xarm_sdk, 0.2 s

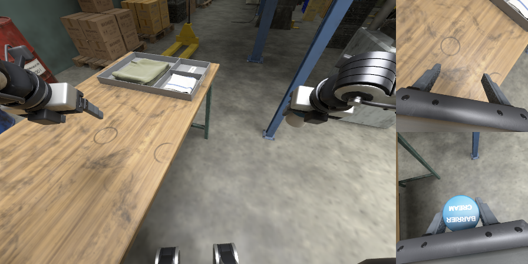R 429 -312 185, 53 -19 -83, -35 -94 0, 55. L 424 292 209, 48 5 -87, 10 -100 0, 85. Base. Head -3 49. Camera 118 -4 476, 66 -3 -75, -5 -100 0
right.set_servo_cartesian([429.0, -311.7, 184.6, -180.0, -34.3, -20.2])
right.set_gripper_position(421)
left.set_servo_cartesian([423.8, 291.7, 208.9, -179.9, -29.0, 5.5])
left.set_gripper_position(656)
base.move(0.0, 0.0, 0.0)
head.move(-2.9, 48.7)

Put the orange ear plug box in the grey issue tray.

right.set_servo_cartesian([428.7, -311.5, 185.2, -180.0, -34.3, -20.2])
right.set_gripper_position(388)
left.set_servo_cartesian([418.6, 325.6, 203.9, -179.9, -29.0, 9.5])
